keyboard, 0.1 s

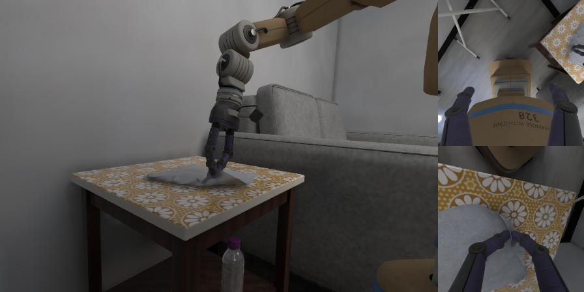R -3 108 513, -15 96 -22, -55 -27 -79, 0, tips 0 -9 148, 0 6 149. L 92 -268 116, 0 100 0, -9 0 100, 126, tips 0 75 146, 0 -74 147. Camera 650, 0 11 99, 100 -3 0

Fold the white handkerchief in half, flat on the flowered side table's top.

R> r3 index 0 1 0
